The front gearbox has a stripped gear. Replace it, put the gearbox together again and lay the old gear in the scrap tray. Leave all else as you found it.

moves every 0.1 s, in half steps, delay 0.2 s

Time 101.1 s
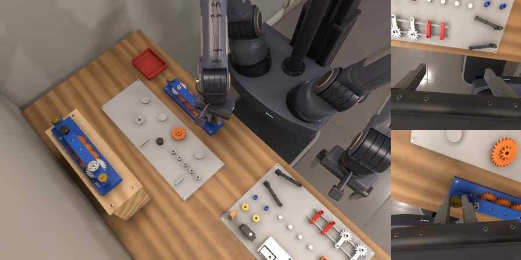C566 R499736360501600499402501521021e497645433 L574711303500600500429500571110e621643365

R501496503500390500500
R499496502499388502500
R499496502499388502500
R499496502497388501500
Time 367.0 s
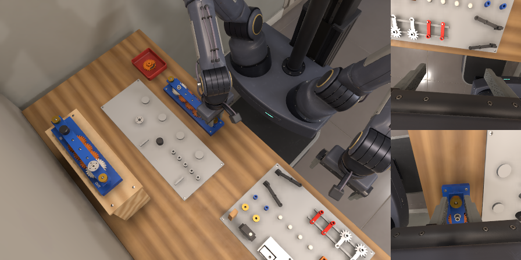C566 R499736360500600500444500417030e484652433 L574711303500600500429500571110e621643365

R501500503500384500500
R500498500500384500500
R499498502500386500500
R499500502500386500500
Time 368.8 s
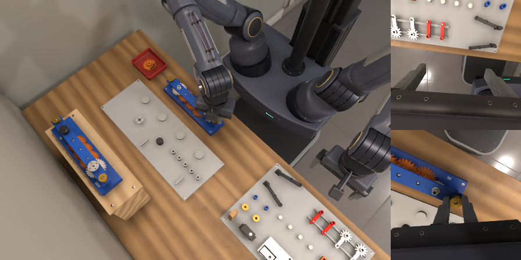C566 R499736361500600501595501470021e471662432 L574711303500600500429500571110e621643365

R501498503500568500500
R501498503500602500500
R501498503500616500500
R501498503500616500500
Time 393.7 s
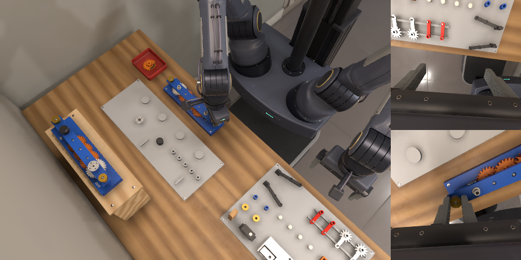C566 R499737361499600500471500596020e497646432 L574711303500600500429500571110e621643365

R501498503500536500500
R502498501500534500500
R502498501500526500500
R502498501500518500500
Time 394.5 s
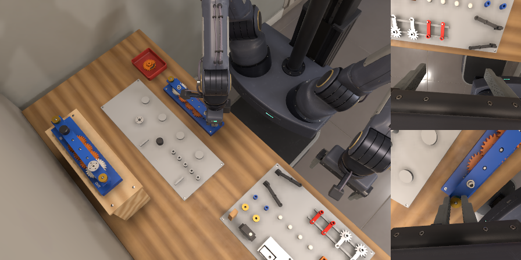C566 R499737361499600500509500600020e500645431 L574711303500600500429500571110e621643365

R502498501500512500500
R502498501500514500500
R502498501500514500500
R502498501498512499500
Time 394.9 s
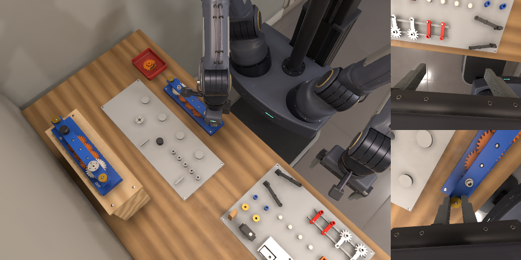C566 R499737361499600501517499599020e500645431 L574711303500600500429500571110e621643365

R502498501498512499500
R502498501500512500500
R502498501500514500500
R502498501500514500500
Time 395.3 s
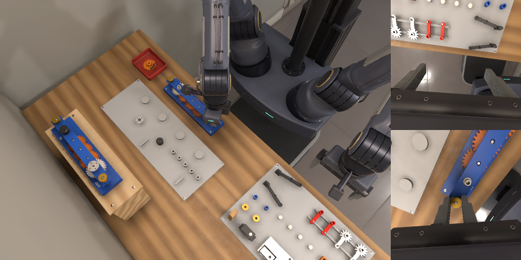C566 R499737361500600500526500597020e501645431 L574711303500600500429500571110e621643365

R502498501500512500500
R502498501500512500500
R502498501500514500500
R502498501498514499500
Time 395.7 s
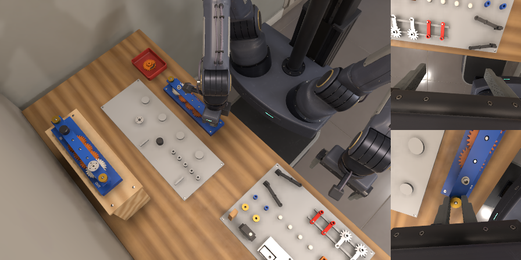C566 R499737361499600501534499594020e501645431 L574711303500600500429500571110e621643365

R502498501498512499500
R501498503500512500500
R501498503500514500500
R501498503500514500500
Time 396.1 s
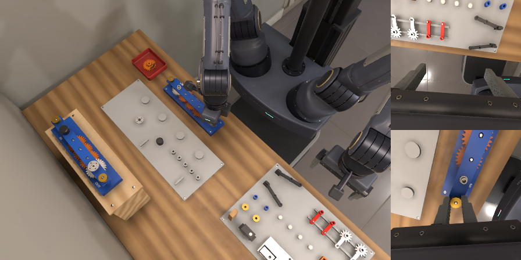C566 R499737361500600501542500591020e502644431 L574711303500600500429500571110e621643365

R502498501500512500500
R502498501500512500500
R502498501500514500500
R502498501500514500500
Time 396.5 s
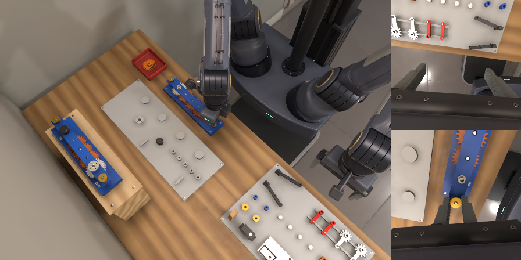C566 R499737361500600501549500587020e502644431 L574711303500600500429500571110e621643365

R502498501500512500500
R502498501500512500500
R502498501500514500500
R502498501500514500500
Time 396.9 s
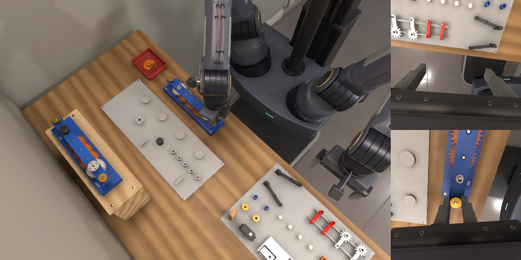C566 R499737361500600501557500582020e503644431 L574711303500600500429500571110e621643365

R502498501500514500500
R502498501500514500500
R501498503500500500500
hold
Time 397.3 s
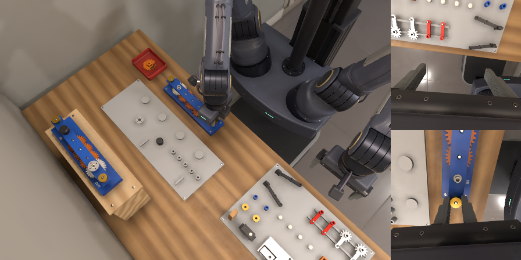C566 R499737361500600501564499577020e503644431 L574711303500600500429500571110e621643365

hold
hold
hold
R501498503500500500500
R501498503500508500500
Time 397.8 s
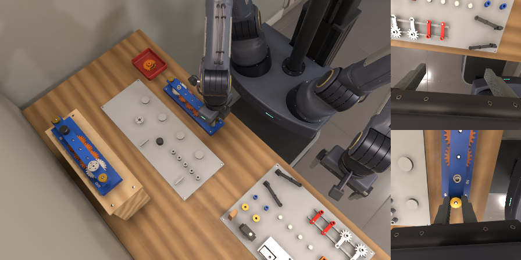C566 R499737361500600501563499578020e503644431 L574711303500600500429500571110e621643365

R501498503500516500500
R501498503500522500500
R501498503500524500500
R501498503500520500500
R501498503500512500500
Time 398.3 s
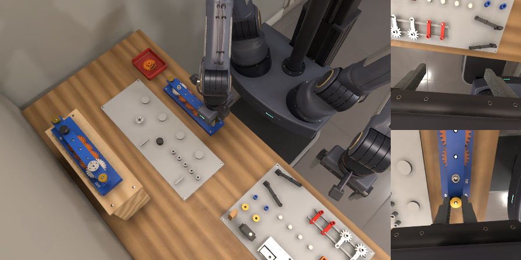C566 R499737361500600501573499569020e504644430 L574711303500600500429500571110e621643365

R501500503500510500500
R501500503500508500500
R501500503500508500500
R501500503500510500500
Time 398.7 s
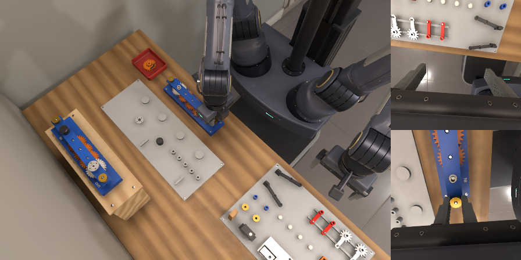C566 R499737361500600501577500564020e504644430 L574711303500600500429500571110e621643365

R501498503500510500500
R501498503500508500500
R501498503500508500500
R501498503500510500500
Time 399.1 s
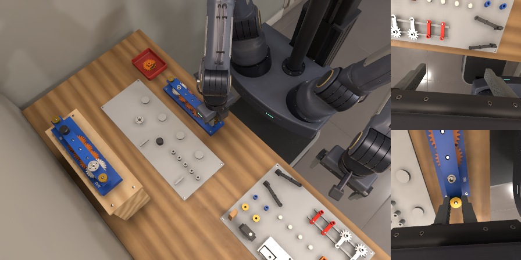C566 R499737361500600501580500560020e505644430 L574711303500600500429500571110e621643365

R501498503500510500500
R501498503500510500500
R501498503500514500500
R501498503500520500500
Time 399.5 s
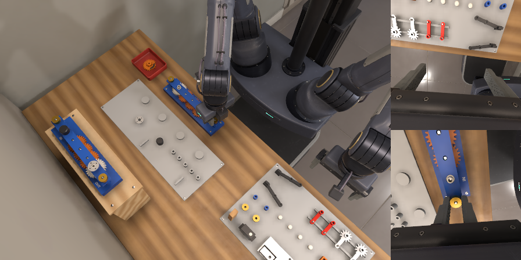C566 R499737361500600501583500556020e505644430 L574711303500600500429500571110e621643365

R501500503500524500500
R501500503500524500500
R501500503500524500500
R501500503500522500500
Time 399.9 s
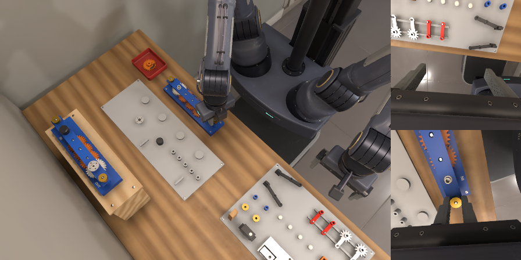C566 R499737361500600501590500544020e506643430 L574711303500600500429500571110e621643365

R501500503500516500500
hold
hold
hold
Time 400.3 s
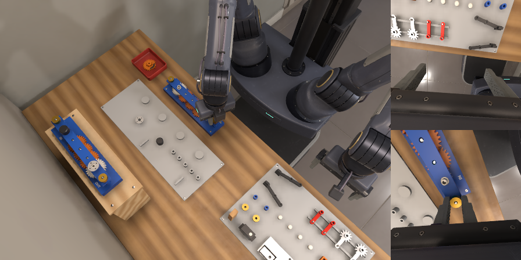C566 R499737361500600501594500533020e507643430 L574711303500600500429500571110e621643365

hold
hold
hold
R501498503500500500514
R501498503500500500510
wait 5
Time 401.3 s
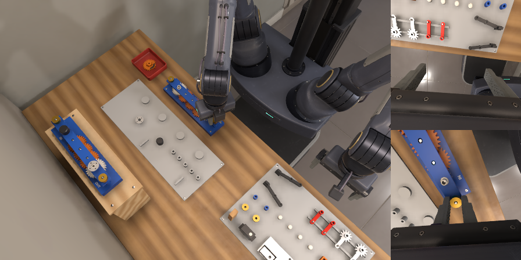C566 R499737361500600501594500533030e507643430 L574711303500600500429500571110e621643365

R499500502
R499496502
R499488502
R499480502500500500504
R496476502
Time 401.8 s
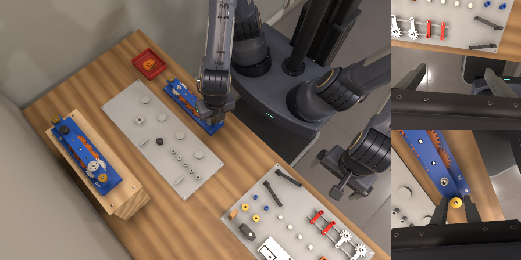C566 R499735361500600501594500533030e507643430 L574711303500600500429500571110e621643365

R480480502500496500506
R451486504500488500500
R430494506500480500503
R418496506500478500500
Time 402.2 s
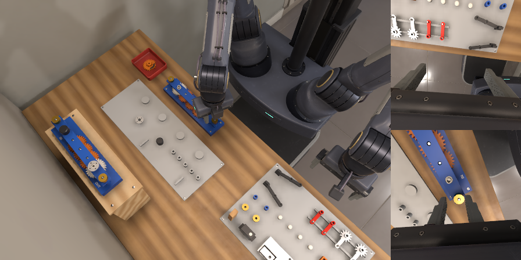C566 R494732361500600501593500536036e506643432 L574711303500600500429500571110e621643365

R420500507498478499500
R422504508497482501500
R421510510499484502500
R421514512500488500500
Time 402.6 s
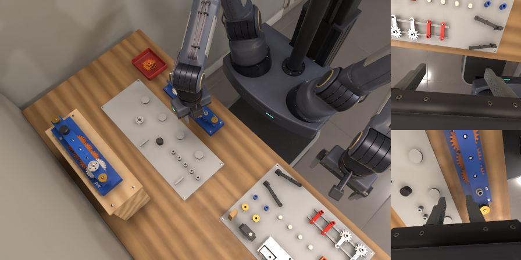C566 R475732362500600500586500551037e500645431 L574711303500600500429500571110e621643365

R420514514500488500504
R423516513499490502500
R423516513499490502500
R420518514500490500497
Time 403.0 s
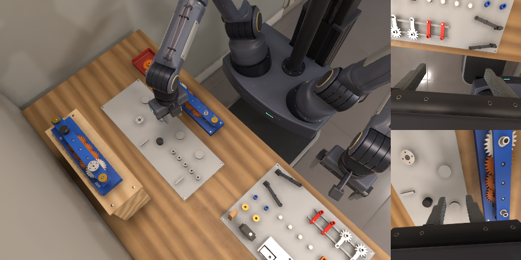C566 R461735364500600501582500558041e494648429 L574711303500600500429500571110e621643365

R423516513500488500500
R424516512499488502500
R427518511499490502507
R437520510500492500500
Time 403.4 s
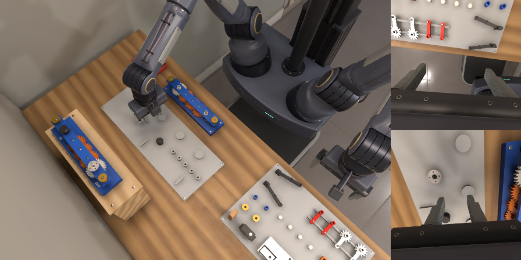C566 R442740366500600500576500565038e486653426 L574711303500600500429500571110e621643365

R454524508500494500500
R476528505
R496526502
R502522501
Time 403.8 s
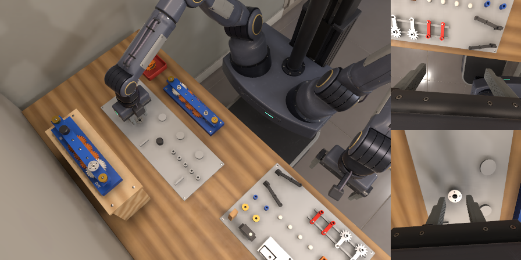C566 R434744368500600501574499567038e481657423 L574711303500600500429500571110e621643365

R502514501
R501510503
R501506503
hold
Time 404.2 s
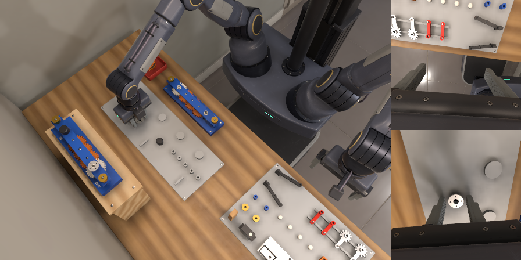C566 R434748367500600501574500567038e480658422 L574711303500600500429500571110e621643365

hold
hold
R502498501500500500483
hold
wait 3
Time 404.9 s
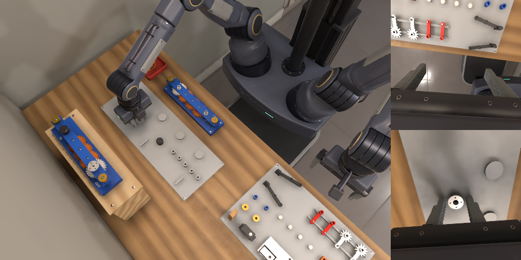C566 R434749367500600501574500567029e480658422 L574711303500600500429500571110e621643365

hold
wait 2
R501480503
R506462506
R522452517
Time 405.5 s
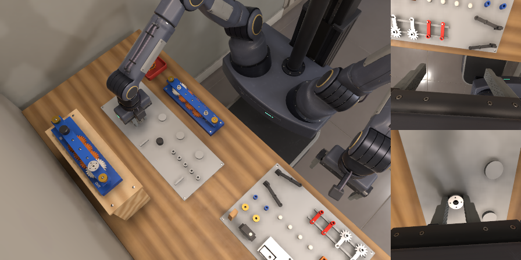C566 R434746368500600501574500567027e480658423 L574711303500600500429500571110e621643365

R540458530
R553462540
R560468544
R563474548
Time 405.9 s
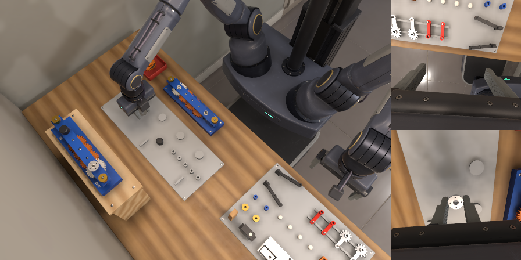C566 R443738374500600500574500567027e486651430 L574711303500600500429500571110e621643365

R564476549
R564476549
R563476550
R563484550
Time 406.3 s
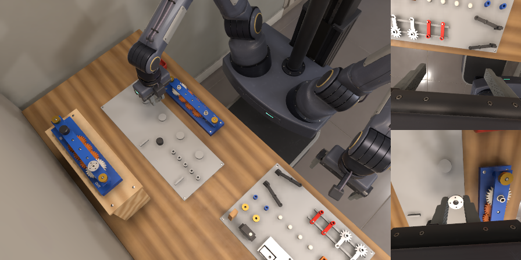C566 R454734382499600500574500567027e494645443 L574711303500600500429500571110e621643365

R562494549
R550498541
R535498527
R518502513
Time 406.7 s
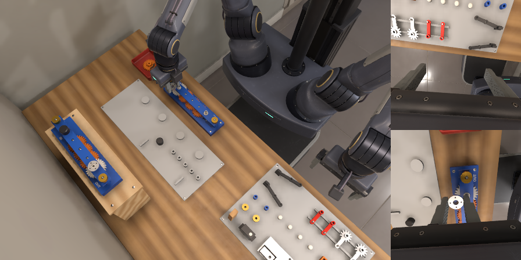C566 R466732392500600500574500567027e500643456 L574711303500600500429500571110e621643365

R506506506
R501508503
R500506500
hold
